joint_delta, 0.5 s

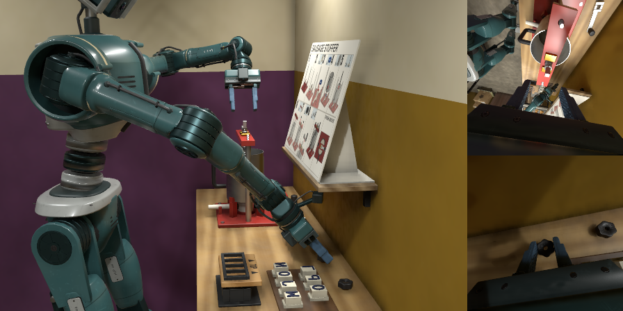R joints 72 16 -118 70 -151 37 88, 607 -76 833, 64 13 -76, 20 -98 0, 31. L joints 119 86 -109 112 -61 81 -54, 382 322 1153, 9 -48 -87, 99 17 1, 58. Torso joints 495. Base. Camera 504 -1284 1326, -10 98 -20, 100 9 -1

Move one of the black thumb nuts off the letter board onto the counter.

R473483537602449690620469 L501500501500500501501500 B500500500
